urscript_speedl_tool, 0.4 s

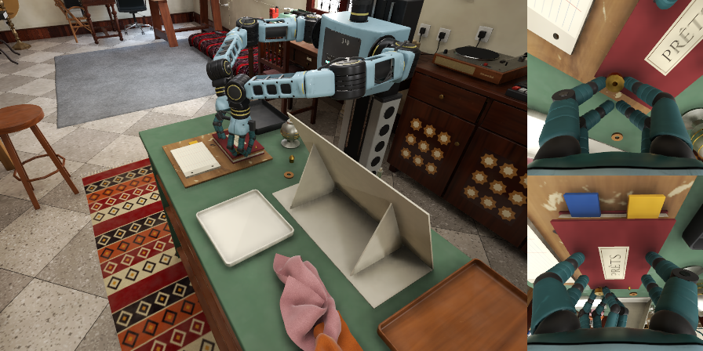R -110 564 971, 20 92 -35, 87 0 50, 80, tips 19 -48 131, 19 48 131, -19 48 131, -19 -48 131. L -72 570 852, 0 100 0, 45 0 89, 19, tips 19 17 131, 19 -18 131, -19 -9 128, -19 9 128. Base. Camera 621, 0 62 78, 100 0 0

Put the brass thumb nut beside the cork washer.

speedl(in_tool([0.000, 0.000, 0.000, 0.00, 0.00, 0.00]), a=5) # right
rq_move(81) # right
set_thumb([0.000, 0.000, 0.000]) # right
set_index([0.000, 0.000, 0.000]) # right
set_middle([0.000, 0.000, 0.000]) # right
set_ring([0.000, 0.000, 0.000]) # right
speedl(in_tool([0.019, 0.035, 0.000, 0.01, -0.01, -2.23]), a=5) # left
rq_move(247) # left
set_thumb([0.000, -0.003, -0.001]) # left
set_index([0.000, 0.005, -0.001]) # left
set_middle([0.000, 0.005, -0.002]) # left
set_ring([0.000, -0.002, -0.001]) # left
set_base([0.000, 0.000, 0.000])
